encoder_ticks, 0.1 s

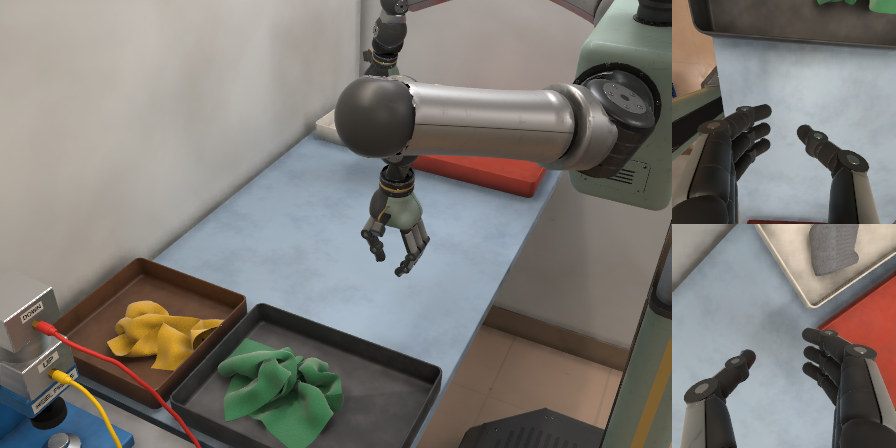R joints 102 34 -115 77 -70 2 -102, 665 -287 168, 19 -10 -98, -56 -83 -3, 56, tips 0 -43 145, 23 29 147, 0 31 147, -23 29 147. L joints 112 51 -122 136 -70 0 -10, 375 236 163, 0 0 -100, 100 0 0, 30, tips 0 24 145, 23 -23 147, 0 -23 147, -23 -23 147. Torso joints 780. Base. Camera -18 1182 933, 39 -73 -56, -88 -48 0
3204,2431,738,2926,1256,2069,887,56,0,-43,145,23,29,147,0,31,147,-23,29,147,3327,2633,660,3590,1247,2045,1934,30,0,24,145,23,-23,147,0,-23,147,-23,-23,147,780,0,0,2048

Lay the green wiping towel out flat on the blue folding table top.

3192,2383,765,2921,1221,2091,963,40,0,-33,145,23,24,147,0,25,147,-23,24,147,3327,2634,660,3590,1247,2045,1933,31,0,24,145,23,-23,147,0,-23,146,-23,-23,147,780,0,0,2048
